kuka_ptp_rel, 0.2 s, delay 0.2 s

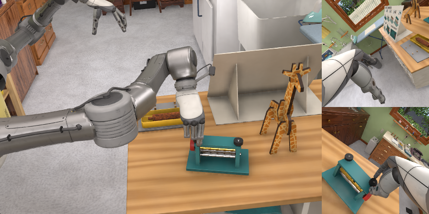R joints 91 31 -81 81 84 -116 161, 703 -126 112, 3 3 -100, -10 -99 -3, 17, tips 15 27 134, 16 74 135, 7 46 77, -11 44 70. L joints 15 82 22 130 82 -96 40, 490 464 266, 0 0 -100, -100 0 0, 104, tips 9 10 133, 25 -112 135, 6 -113 135, -11 -113 131. Torso joints 642. Camera 510 -903 758, 10 83 -55, 98 -17 -8

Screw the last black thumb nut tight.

R: PTP_REL {A1 -0.29, A2 3.12, A3 -1.16, A4 7.00, A5 -5.57, A6 4.20, A7 -8.67}
R: SET_middle({middle_x 0.0, middle_y -0.2, middle_z 1.5})
